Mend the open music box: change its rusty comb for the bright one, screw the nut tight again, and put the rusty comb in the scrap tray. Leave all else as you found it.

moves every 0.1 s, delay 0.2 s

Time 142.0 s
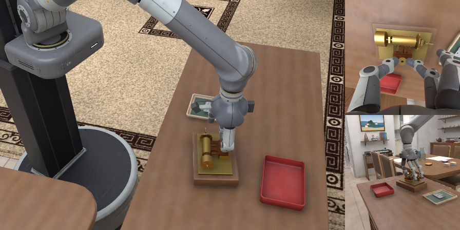C544 R537704432499600504503496600017t500478676i530594676m500519678r470594676e453584467

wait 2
R498501501t500505498m500491496
R498503501t500499500m500499500
R498503501t500498500m500502500
R498503501500501500500t500497500m500503500
R498502501500505500500t500496500m500504500
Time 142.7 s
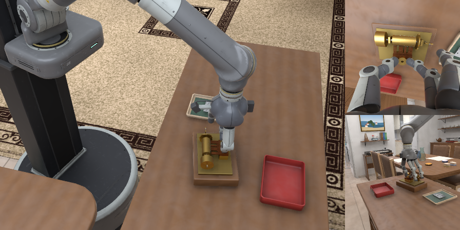C544 R537704432499600504503496600019t500477676i530594676m500520678r470594676e453584467

R499500502500510500500t500494500i500509496m500507500r500509496
R499500502500516500500i500519490r500519490
R499500501500522500500i500518490m500504500r500520489
R499500501500528500500i500516490m500501500r500518488
R499500501500532500500i500513490r500514490
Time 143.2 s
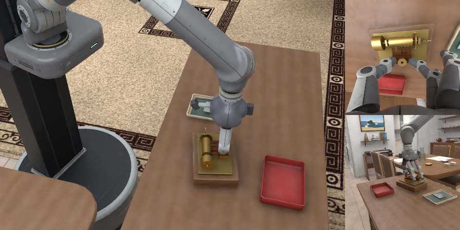C544 R536704432499600504523496597033t500471676i530606670m500527678r470606671e453583468

R499501501500534500500i500511491r500510492
R500501501500535500500
R499500501500534500500i500504497r500503497
R499500501499534500500
R499500501499534500500
